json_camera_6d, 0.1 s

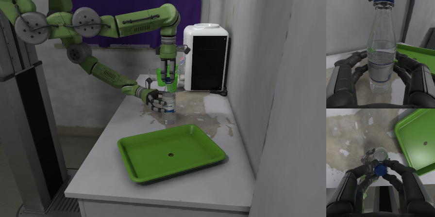R 23 -131 1036, 1 90 43, -13 43 -89, 8, tips 19 -11 146, 18 12 146, -18 11 146, -18 -11 146. L 25 -21 1092, 78 34 -52, -62 34 -70, 52, tips 18 35 146, 18 -33 146, -18 -34 146, -18 34 146. Camera 551, -1 -90 -43
{"right": {"position": [0.023, -0.131, 1.036], "rotation": [0.991, 0.051, -0.124, -0.133, 0.431, -0.893], "gripper": 0.008, "thumb": [0.019, -0.011, 0.146], "index": [0.018, 0.012, 0.146], "middle": [-0.018, 0.011, 0.146], "ring": [-0.018, -0.011, 0.146]}, "left": {"position": [0.025, -0.021, 1.092], "rotation": [0.059, -0.875, -0.480, -0.620, 0.345, -0.705], "gripper": 0.052, "thumb": [0.018, 0.035, 0.146], "index": [0.018, -0.033, 0.146], "middle": [-0.018, -0.034, 0.146], "ring": [-0.018, 0.034, 0.146]}}

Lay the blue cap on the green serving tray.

{"right": {"position": [0.023, -0.131, 1.035], "rotation": [0.984, -0.084, 0.159, 0.179, 0.424, -0.888], "gripper": 0.000, "thumb": [0.019, -0.010, 0.146], "index": [0.018, 0.009, 0.145], "middle": [-0.018, 0.008, 0.145], "ring": [-0.018, -0.009, 0.145]}, "left": {"position": [0.025, -0.021, 1.092], "rotation": [0.059, -0.875, -0.480, -0.620, 0.345, -0.705], "gripper": 0.038, "thumb": [0.018, 0.013, 0.140], "index": [0.018, -0.002, 0.137], "middle": [-0.018, -0.003, 0.137], "ring": [-0.018, 0.002, 0.136]}}
